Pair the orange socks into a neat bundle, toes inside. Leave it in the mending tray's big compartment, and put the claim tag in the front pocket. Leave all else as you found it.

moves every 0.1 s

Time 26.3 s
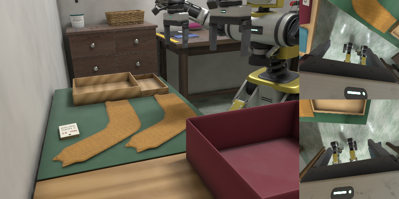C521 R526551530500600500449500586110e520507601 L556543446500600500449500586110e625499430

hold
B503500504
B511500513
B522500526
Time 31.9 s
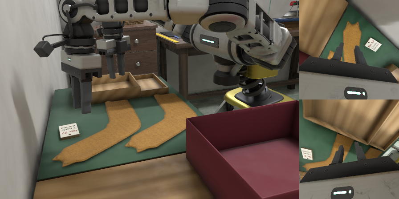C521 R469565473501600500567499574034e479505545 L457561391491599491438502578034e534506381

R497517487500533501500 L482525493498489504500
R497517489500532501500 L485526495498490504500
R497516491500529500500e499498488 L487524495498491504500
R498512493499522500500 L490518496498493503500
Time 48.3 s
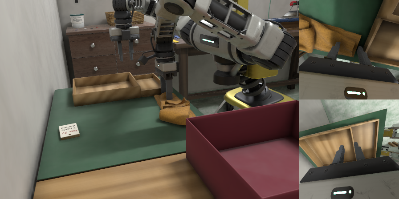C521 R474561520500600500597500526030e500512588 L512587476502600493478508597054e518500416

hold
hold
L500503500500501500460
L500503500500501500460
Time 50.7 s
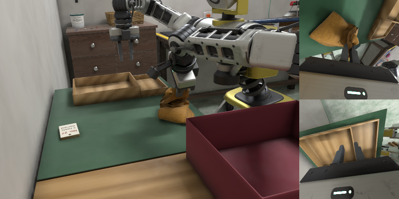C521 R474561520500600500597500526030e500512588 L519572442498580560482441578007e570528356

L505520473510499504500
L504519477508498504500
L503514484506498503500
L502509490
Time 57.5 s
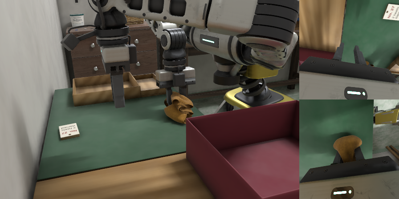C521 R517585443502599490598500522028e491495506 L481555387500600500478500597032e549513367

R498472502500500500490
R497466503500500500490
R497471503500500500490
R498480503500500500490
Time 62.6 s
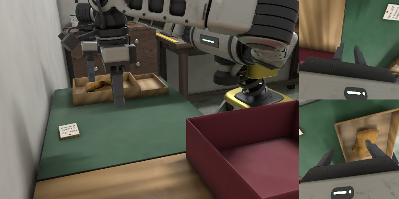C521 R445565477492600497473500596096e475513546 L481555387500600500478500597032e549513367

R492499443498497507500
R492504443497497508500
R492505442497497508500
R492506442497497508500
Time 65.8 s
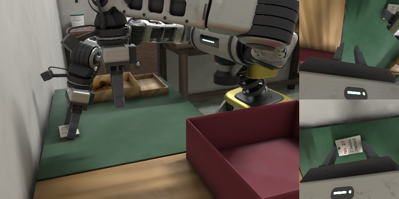C521 R439587419469594488464500593074e484529492 L481555387500600500478500597032e549513367

R500497500
R500493500
R502486503500502500500
R505478508500507500500
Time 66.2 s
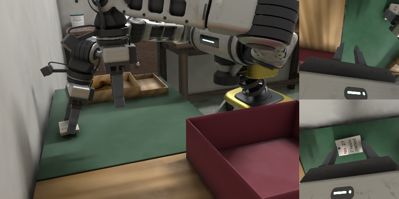C521 R440582420468594489466500594074e484528493 L481555387500600500478500597032e549513367

R509471515500514500500
R515468523500521500500e498470517
R518471528500526499500e499470518
R518479530500529499500
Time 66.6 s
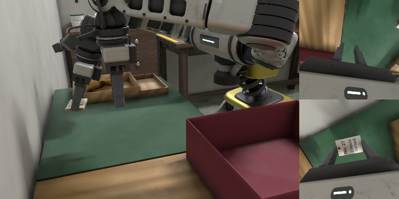C521 R446570430466594499498501600074e483516500 L481555387500600500478500597032e549513367

R517487528501531499500
R516493527501532499500
R516495527500532500500
R516496527500532500500
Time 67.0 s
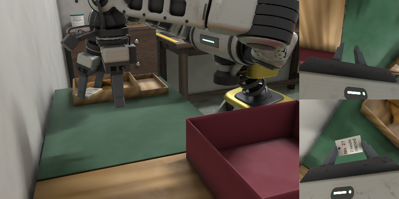C521 R452567440469594512538501592074e482510504 L481555387500600500478500597032e549513367

R517496526501532499500
R517496525501532499500
R517496525500532500500
R517496525500532500500
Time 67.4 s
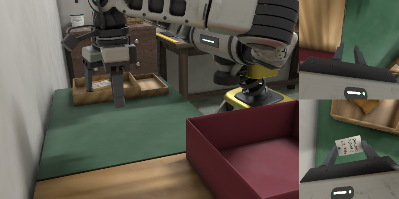C521 R460565453480594526580500560074e482507509 L481555387500600500478500597032e549513367

R517496525500532500500e500491513
R517496524500532500500e500491515
R518497526500532499500e499492518
R519499527500532499500
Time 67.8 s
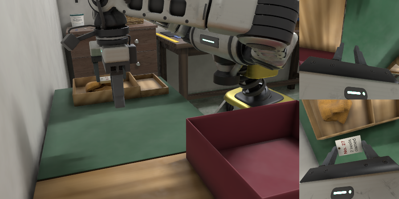C521 R467563464495594533599500516074e481503516 L481555387500600500478500597032e549513367

R519501528500532500500
R520502530501532500500
R520503530500532499500
R520503530500532499500
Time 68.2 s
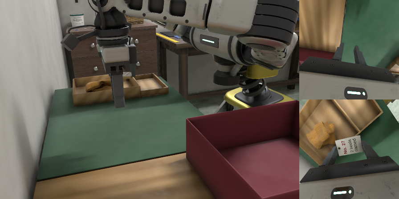C521 R475564477511594531595500468074e480501529 L481555387500600500478500597032e549513367

R520503530500532500500
R520503530501532500500e507493537
R519503530500532500500
R519503529500532500500
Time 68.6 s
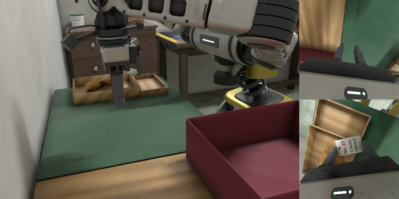C521 R483566491524595523570500428074e482499545 L481555387500600500478500597032e549513367

R519504529500531499500
R519506528500529499500
R518509528500525500500
R517513527501519500500
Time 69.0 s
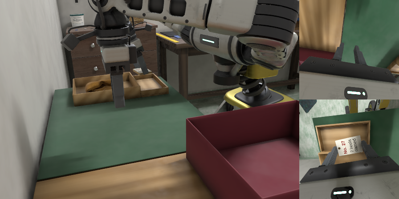C521 R491569503531594511535499406074e488501564 L481555387500600500478500597032e549513367

R514513522501514500500
R510510515500509500500e506514522
R505505509500505500500e503512514
R502502504
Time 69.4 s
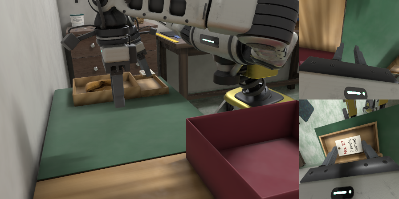C521 R494573509532594507524500403074e491506574 L481555387500600500478500597032e549513366

hold
hold
hold
R500504500
R501509500
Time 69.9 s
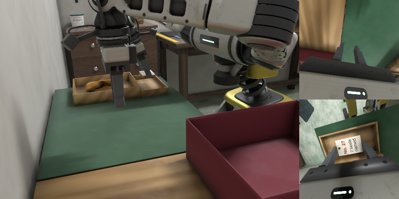C521 R495574509532594508524500403074e491506574 L481555387500600500478500597032e549513367

R501516500
R501521500e493512500
R501521501e492517501
R500518500
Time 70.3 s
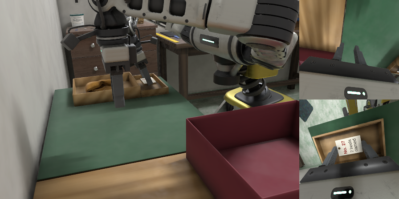C521 R495582510533594508524500403074e488511574 L481555387500600500478500597032e549513367

R500512500
R500507500
hold
hold
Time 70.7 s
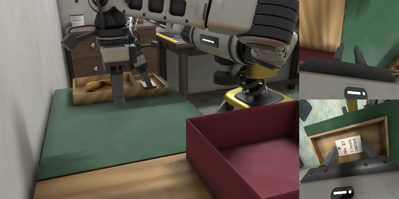C521 R495585509532594508524500403074e487513574 L481555387500600500478500597032e549513367

hold
R500500500500500500525
hold
hold
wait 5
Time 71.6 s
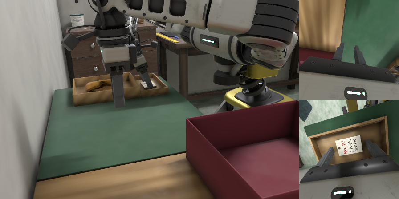C521 R495585509532594508524500403099e487513574 L481555387500600500478500597032e549513367

R500497500
R500493500
R499485500
R499475500
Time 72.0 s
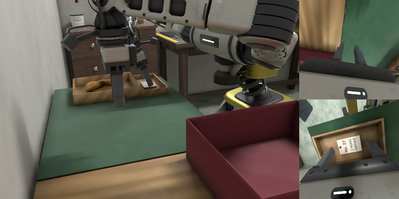C521 R495580510532594508524500403099e488512574 L481555387500600500478500597032e549513367

R498465499
R496458499
R493453499
R492451498e508481495
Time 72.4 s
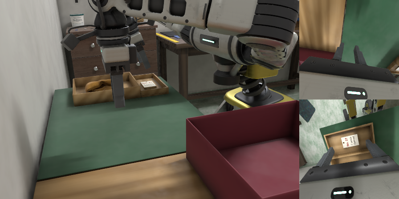C521 R492561509532594507524500403099e491507575 L481555387500600500478500597032e549513367

R493458498
R495470499
R496483500
hold
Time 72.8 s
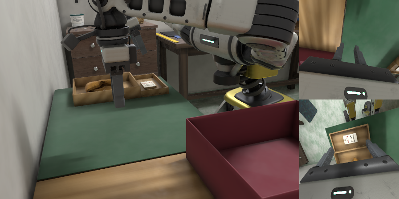C521 R490550509532594508524500403099e493502574 L481555387500600500478500597032e549513367

hold
hold
hold
hold
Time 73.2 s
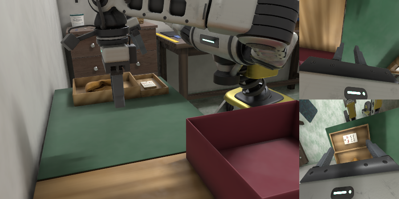C521 R490550509532594508524500403099e493502573 L481555387500600500478500597032e549513367

hold
hold
hold
hold
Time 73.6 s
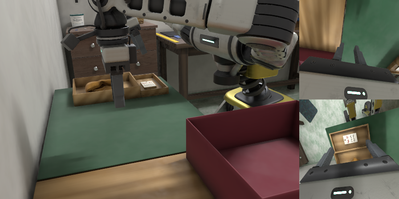C521 R490550509532594508524500403099e493502573 L481555387500600500478500597032e549513367

done
